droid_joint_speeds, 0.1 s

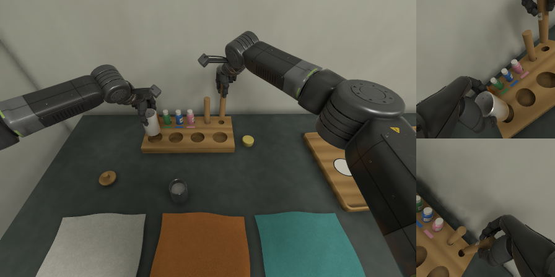R joints 91 6 -88 44 71 -58 29, 696 -19 184, 0 -1 -100, 97 26 0, 15, tips 15 29 124, 24 58 125, 6 61 124, -10 43 56, -22 41 51. L joints 84 48 -86 92 58 -61 48, 592 245 142, 0 0 -100, -100 4 0, 48, tips 16 -15 124, 24 -78 126, 6 -77 125, -10 -43 56, -22 -42 51. Torso joints 301. Base. Head 3 46. Camera 91 6 591, 67 3 -74, 5 -100 0

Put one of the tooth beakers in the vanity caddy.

[-0.12, -0.06, 0.00, -0.11, -0.03, 0.06, -0.03, 0.99, 0.000, 0.000, 0.000, 0.000, 0.000, 0.000, 0.000, 0.000, 0.000, 0.000, 0.000, 0.000, 0.000, 0.000, 0.000, 0.00, 0.00, 0.00, 0.00, 0.00, 0.00, 0.00, 0.66, 0.000, 0.000, 0.000, 0.000, 0.000, 0.000, 0.000, 0.000, 0.000, 0.000, 0.000, 0.000, 0.000, 0.000, 0.000, 0.000, 0.000, 0.000, 0.00, 0.00, 0.00]
